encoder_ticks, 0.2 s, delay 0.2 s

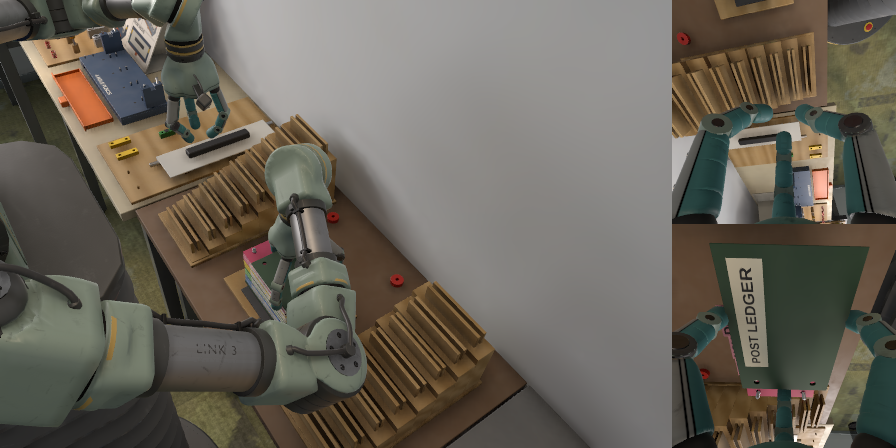R joints 50 16 -64 97 99 -130 -37, 461 -49 110, 1 0 -100, -87 49 0, 123, tips 0 -66 148, 57 39 146, -63 37 147. L joints 64 46 -59 120 132 -138 139, 427 228 255, 0 0 -100, -94 -33 0, 28, tips 0 22 146, 19 -11 146, -19 -11 147. Torso joints 482. Base. Camera 136 -542 870, 43 53 -73, 81 -58 5
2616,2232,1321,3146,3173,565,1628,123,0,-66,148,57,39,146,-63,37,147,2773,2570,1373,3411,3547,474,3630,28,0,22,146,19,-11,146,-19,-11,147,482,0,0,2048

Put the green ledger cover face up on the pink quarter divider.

2633,2176,1300,3100,3160,566,1650,108,0,-53,149,48,28,148,-61,34,147,2773,2571,1372,3413,3546,476,3631,28,0,22,146,19,-12,147,-19,-11,147,482,0,0,2048
